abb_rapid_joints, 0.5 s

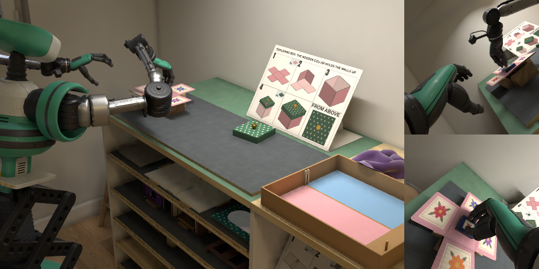R joints 103 47 -68 97 55 -97 66, 633 -231 108, 0 1 -100, 91 -42 0, 14, tips 15 33 124, 21 61 125, 4 62 125, -13 62 122, -28 64 109. L joints 126 56 -111 123 -5 -20 104, 575 4 144, 53 -53 -67, -47 47 -74, 83, tips 15 2 124, 21 -96 125, 4 -95 125, -13 -96 122, -28 -97 106. Torso joints 131. Base. Camera -1193 -1348 872, 81 41 -42, 45 -89 -2
T_ROB_R: MoveAbsJ [103.1,47.2,-68.0,97.0,54.7,-96.6,66.1], vmax, fine, tool0;
T_ROB_R: g_MoveTo 13.8;
T_ROB_R: Set_thumb [15.4,32.5,124.2];
T_ROB_R: Set_index [20.9,61.0,125.2];
T_ROB_R: Set_middle [4.0,61.7,125.2];
T_ROB_R: Set_ring [-12.6,62.2,121.9];
T_ROB_R: Set_little [-27.7,64.0,109.3];
T_ROB_L: MoveAbsJ [126.3,56.0,-110.9,123.4,-4.8,-20.3,104.3], vmax, fine, tool0;
T_ROB_L: g_MoveTo 83.0;
T_ROB_L: Set_thumb [14.9,2.5,124.3];
T_ROB_L: Set_index [20.9,-95.6,125.0];
T_ROB_L: Set_middle [3.6,-95.5,125.0];
T_ROB_L: Set_ring [-12.6,-95.9,121.6];
T_ROB_L: Set_little [-28.0,-96.9,106.2];
Set_torso [130.7];
Set_base [0.0,0.0,0.0];

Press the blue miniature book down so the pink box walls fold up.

T_ROB_R: MoveAbsJ [102.4,47.3,-68.1,97.2,54.3,-96.0,66.3], vmax, fine, tool0;
T_ROB_R: g_MoveTo 14.1;
T_ROB_R: Set_thumb [15.2,32.9,124.2];
T_ROB_R: Set_index [21.5,61.5,125.7];
T_ROB_R: Set_middle [4.0,61.5,125.7];
T_ROB_R: Set_little [-27.7,63.8,109.4];
T_ROB_L: g_MoveTo 83.4;
T_ROB_L: Set_thumb [15.0,2.8,124.3];
T_ROB_L: Set_index [20.8,-95.8,125.0];
T_ROB_L: Set_middle [3.6,-95.7,125.0];
T_ROB_L: Set_ring [-12.6,-96.2,121.5];
T_ROB_L: Set_little [-28.1,-97.0,106.6];
Set_base [0.1,0.1,0.0];
